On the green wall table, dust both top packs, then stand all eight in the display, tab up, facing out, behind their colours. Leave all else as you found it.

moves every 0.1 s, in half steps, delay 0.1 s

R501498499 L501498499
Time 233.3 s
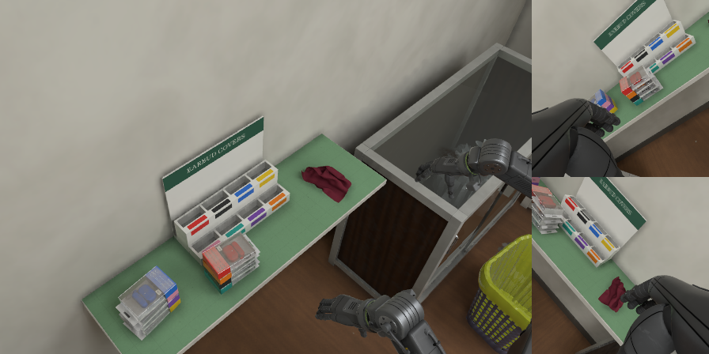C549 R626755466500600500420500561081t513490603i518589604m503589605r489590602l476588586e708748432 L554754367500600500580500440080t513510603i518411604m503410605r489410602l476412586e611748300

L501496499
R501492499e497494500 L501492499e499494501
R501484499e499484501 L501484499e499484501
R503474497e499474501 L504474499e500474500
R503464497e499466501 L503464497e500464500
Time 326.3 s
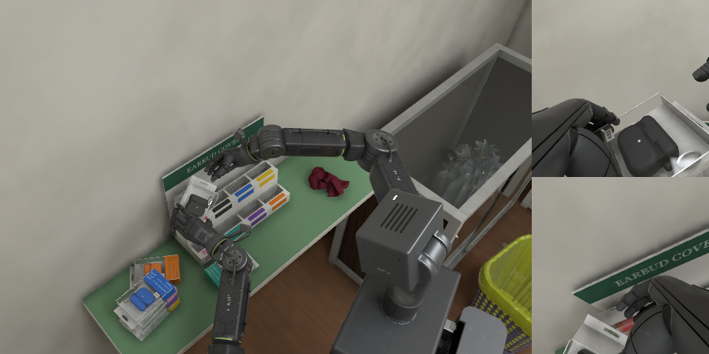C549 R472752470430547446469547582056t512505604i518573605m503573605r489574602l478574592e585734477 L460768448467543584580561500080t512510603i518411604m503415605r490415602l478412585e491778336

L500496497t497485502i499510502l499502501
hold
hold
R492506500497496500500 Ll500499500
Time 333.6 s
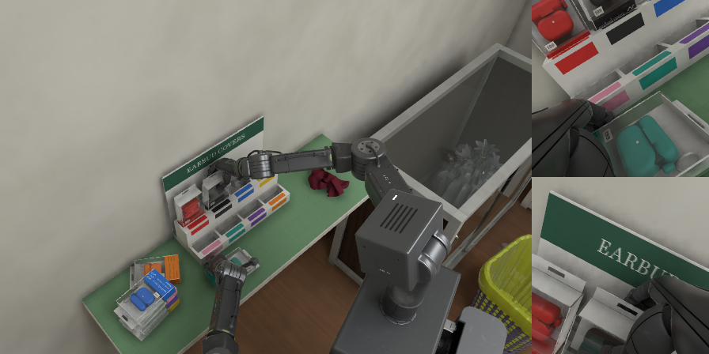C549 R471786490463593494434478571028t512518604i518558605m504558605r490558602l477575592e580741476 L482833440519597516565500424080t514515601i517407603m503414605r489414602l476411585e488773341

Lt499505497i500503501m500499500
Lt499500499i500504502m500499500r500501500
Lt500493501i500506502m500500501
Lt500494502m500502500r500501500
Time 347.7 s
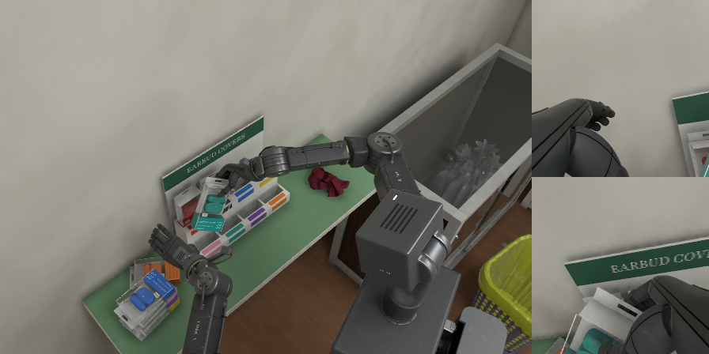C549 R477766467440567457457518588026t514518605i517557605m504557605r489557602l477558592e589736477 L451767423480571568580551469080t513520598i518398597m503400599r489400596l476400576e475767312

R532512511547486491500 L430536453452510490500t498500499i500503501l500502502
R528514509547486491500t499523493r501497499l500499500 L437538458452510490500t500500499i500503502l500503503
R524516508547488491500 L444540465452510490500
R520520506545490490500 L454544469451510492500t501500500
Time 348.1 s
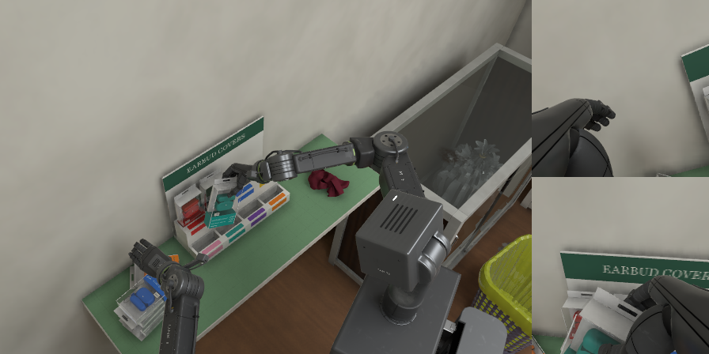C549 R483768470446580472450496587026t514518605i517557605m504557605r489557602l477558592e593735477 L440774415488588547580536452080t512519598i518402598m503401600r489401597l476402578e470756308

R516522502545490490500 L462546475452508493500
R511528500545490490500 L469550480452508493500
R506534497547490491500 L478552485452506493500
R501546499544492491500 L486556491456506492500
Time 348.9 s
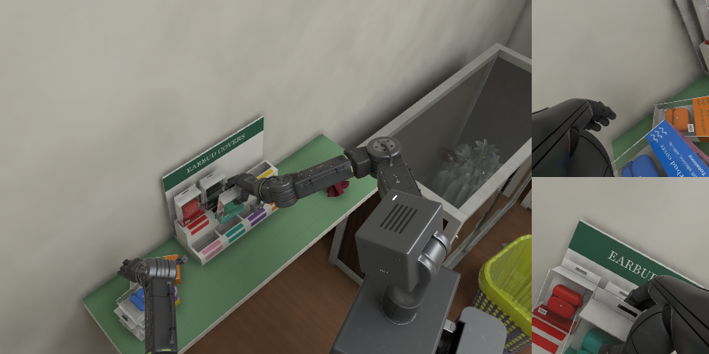C549 R485782473457590509440464571026t513518605i517557605m504557605r490557602l477558592e590741477 L430793409498600500577501436080t513519598i518402599m503401600r489401597l476404579e468749320

R500536500501500499500 L503502497499500501500
R501516499501500499500
hold
hold
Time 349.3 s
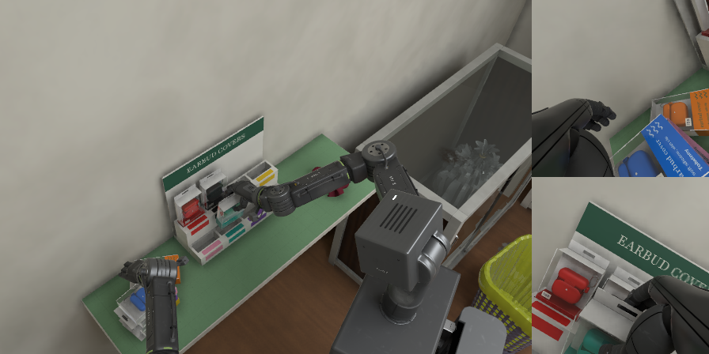C549 R485790474457590511439462570026t513518605i517557605m504557605r490557602l477558592e589743476 L431794409498600498577500436080t513519598i518402599m503401600r489401597l476404579e468749321

L500498497
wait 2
R501496499
R500496500
hold
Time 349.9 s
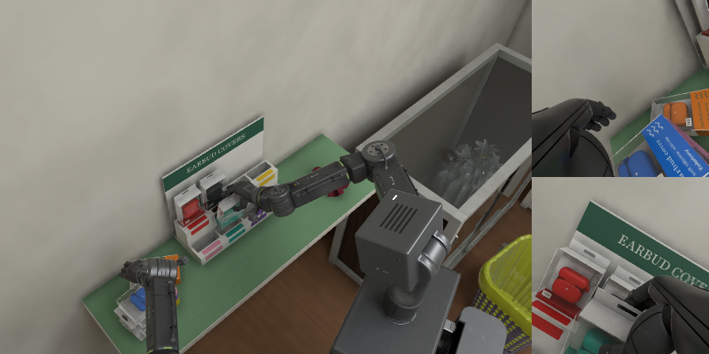C549 R485790474458590512439462570026t513518605i517557605m504557605r490557602l477558592e588743476 L430794409498600498577500436080t513519598i518402599m503401600r489401597l476404579e468749321

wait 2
Rt499523493l501498500
hold
R501500499t499521494i500488497r500498500 L503504497
R496510504496494496500t498518495i500490497m500494498 L503530497e503508506
R490520510493488493500t498516496i500491498m500495499l500499500 L503558497500502500500
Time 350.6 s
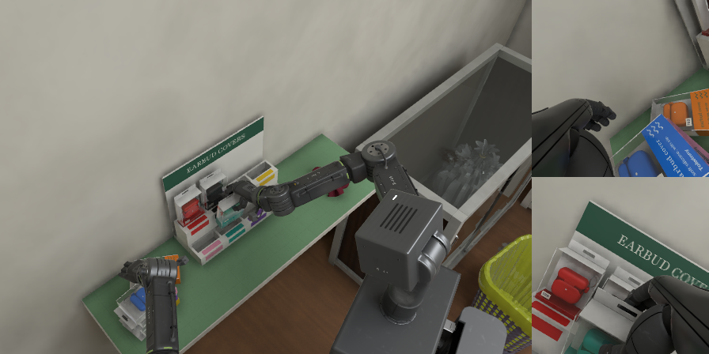C549 R484790474458590512439462570026t513518605i517557605m504556605r490557602l477557592e588743476 L430794409498600498577500436080t513519598i518402599m503401600r489401597l476404579e468749321

R490524510493488493500t498515496 L503570497
R493524504496492496500t498514497i500492498m500496499 L503564497
R499520499i500493498 L503548497500502500500
R502516493t499513497 L503534497t500498501i500503502m500503502r500503502l500503502
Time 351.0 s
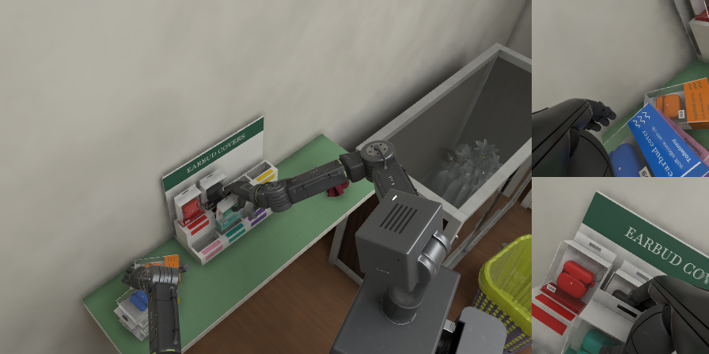C549 R483793476460592506434467567027t512517605i517556605m503556606r490557602l477557592e588743476 L431804409498600498576500435080t513519598i518402599m503401600r489401597l476404579e470753321

R505510485m500497499 L502520496t500496502i500506503m500505503r500506503l500505504
R505506476i500494499 L502512496i500506503m500505503
R502508484496500498500 Lt500497502i500506503m500506503r500505503l500505504
R499512499489498497500 Lm500505502r500504502l500505503
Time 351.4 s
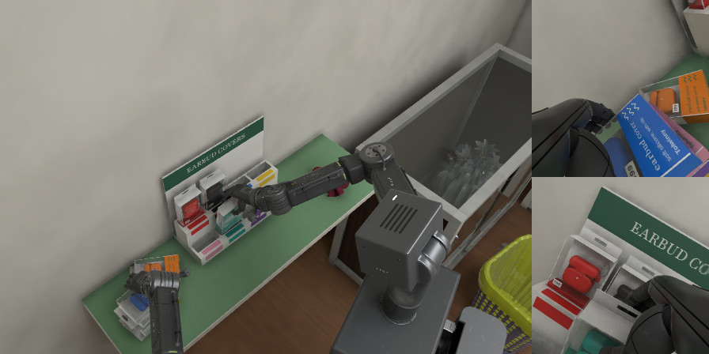C549 R483796474460592506434467567027t512517605i517556605m503556605r490556602l477557592e587745476 L431809409498600498576500435080t513516600i518407602m503406603r489406600l476408583e471755322

R497522517483498497500 Lt500498501i500504502m500505501r500504502l500506504
R497528528480498494500 Lt500497502i500504502m500505501r500505501
R495532530480500494500t500512497l499500500 Lt500496502r500504500l500502501
R492530527485500493500t500512498 Lt500499501i500498500m500506501r500505500l500502501
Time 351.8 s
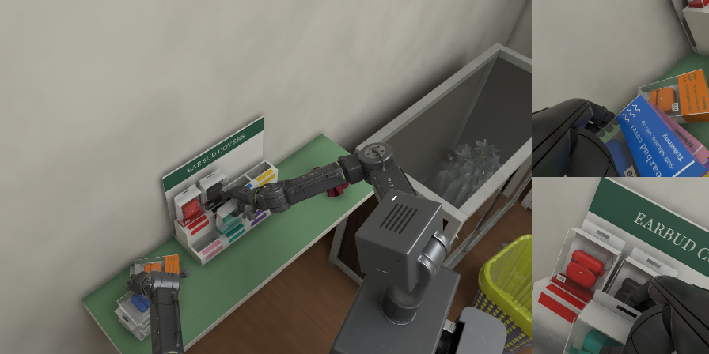C549 R483799475462593498432474569027t512517605i517556606m503556605r490556602l477557592e587745476 L431809409498600498576500435080t512514601i518411604m503412605r489411602l476414587e471755322

R493526518490500496500 Lt501500499m500505500r500505500l500504502
R494518508494500497500 Lm500505500r500505500
R497510503l501498500 Lt500493503i500503501m500499500r500503500l500501500
Lt499488504i500504501m500499500r500501500l500499500
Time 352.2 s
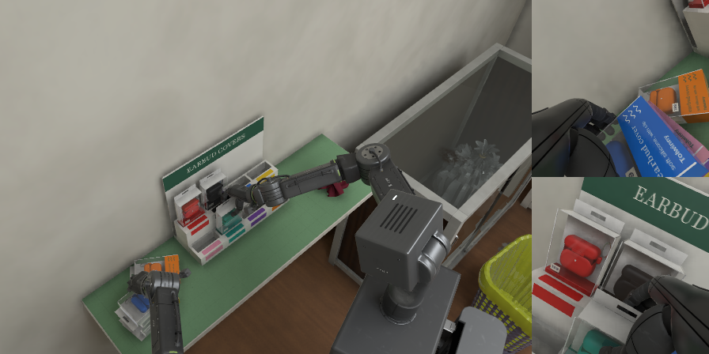C549 R481804479465593491432481570027t512517605i517556606m503556605r490556602l476557592e585745475 L431809409498600498576500435080t513516600i517410604m503417605r489417602l476418589e471755322

Lt498483505i500506502m500501500r500501500
Lt499484505i500505502
Lr500503501
Ll500499500
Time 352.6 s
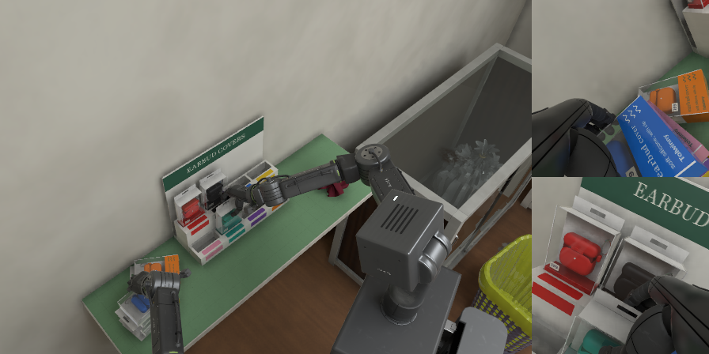C549 R481805479465593491432482571027t513517605i518556606m503556605r490556602l477556592e585746475 L431809408498600498576500435080t512514602i517411604m503416605r489416602l476417588e471755322

hold
Rt500509499i500496499m500498500l499499500 Lt500482505i500506502r500502500
R499498499t500503500i500499500m500499500r500499500l500499500 L501500499t500474505i500510503m500505500r500503500l500502501
R497496500t500499500i500501500m500501500r500501500l500501500 L501498499t500472505i500511503m500506500
Rt500499500i500501500r500502500l500502500 L501496499r501505501
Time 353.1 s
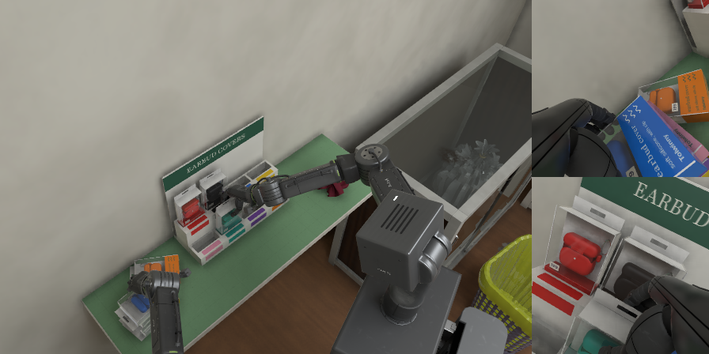C549 R481805479465593491432482571028t513516605i518557606m503556606r490556602l476556592e585746475 L431809409498600497576499435080t512514602i517411604m503416605r489416602l477417588e471755322

R499492501t500498500i500502500m500502500r500503500l500503500 L500490497i500512503r501506501
R501470499t500498500i500503500m500503500r500503500l500503500 L502476496m500507500l500502501
R506442492501500499500t500495500i500507500m500508500r500507500l501507500e504468507 L503460497501502501500t499476504m500508501
R509412480503496494500t500493500i500510500m500510500r500510500l501510499 L504448499500510508500
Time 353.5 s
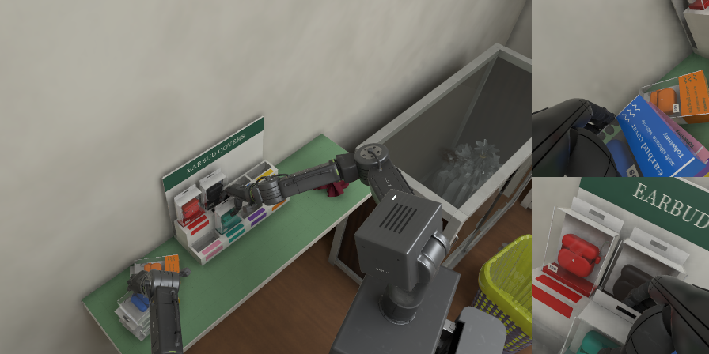C549 R481804480465593491432482571032t513514605i518559606m503558606r490559602l477559592e585745475 L431808409498600497576500435080t513512603i517412604m503415605r490415602l476417588e470755321

R508398465502492490500t500501500i500502500m500503500r500503500l500505499 L508444500497518517500
R503410436502486484500t500498500i500504500m500504500r500505500l500507500 L514450506497526525500
R495428411500478480500t500500499 L521460510495532530500t497476504r500506501
R483448392498470480500t500496499i500506499m500506499r500506500 L527472516495534532500
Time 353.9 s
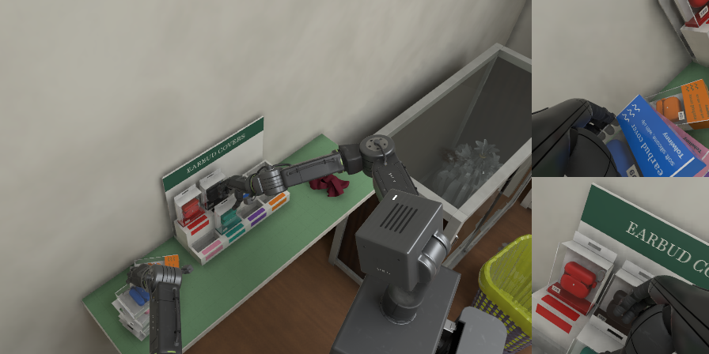C549 R482789475470595491429484568042t513511605i518565606m503565606r490565602l477567592e586738477 L432799409490599497570505429080t513512603i517412604m503415606r490416602l476417589e469751319

R474456386493464484500t500500499i500502500m500502500r500502500 L531480520494534534500e496488501
R468456392490462487500t500497500i500504500m500504500r500504500l500503500e442476492 L536490523492532535500
R468452400489462491500i500502500m500502500r500502500e448472492 L542496526492532535500
R472452416489466494500t500496501i500504500m500504500r500504500 L549502531492530535500
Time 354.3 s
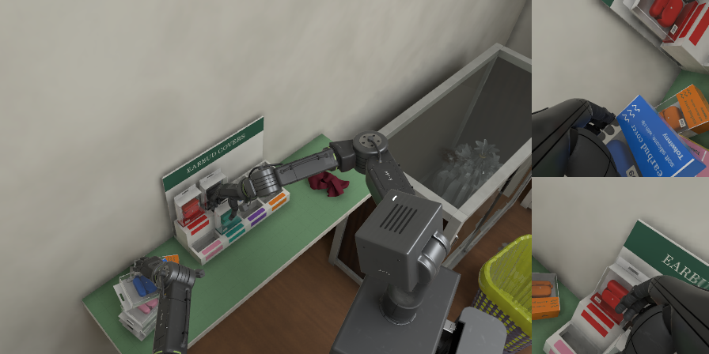C549 R478781458481597484416493554049t513509604i518570606m503570606r490570602l477572592e579734476 L435796412471596497553514416080t512512602i517412605m503416606r489416602l476417589e468750319

R479458432489472497500l500502499 L553506532492530535500
R488470456493482498500 L557510534494530537500
R496484476494490500500 L557514534492530538500
L561516535492528538500
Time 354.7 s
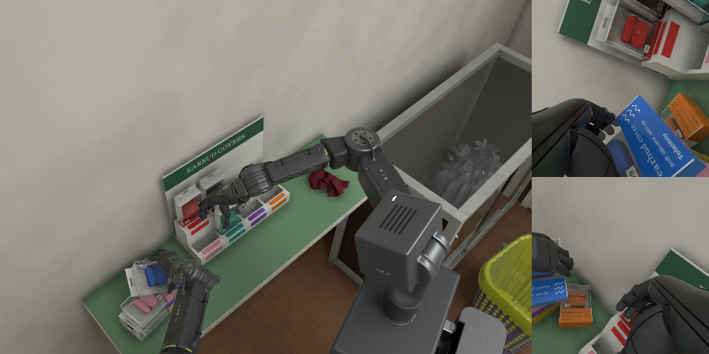C549 R474774446487596476408498540056t513505605i518574606m503574605r490574602l478574592e572730475 L443796418451587500534519408080t512512602i517412605m503416606r489416602l476418589e469751321

L561516535492526538500
R501500499500500500500 L564516535492526538500
L564516535492526538500e516514540
L566516537492526541500
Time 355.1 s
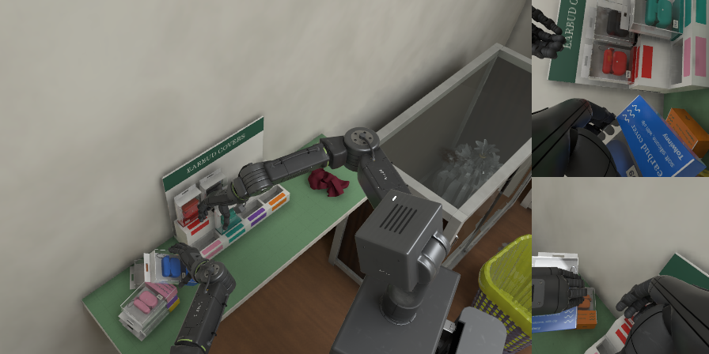C549 R474774445488596474408498538057t513505605i518574606m503574605r490574602l478573592e572730475 L452799424434575505515520403080t512512602i517412605m503416606r489416602l476418589e471755326

L564514535492526541500
L564514535492524541500
L563512534492524541500
L563512534492524541500
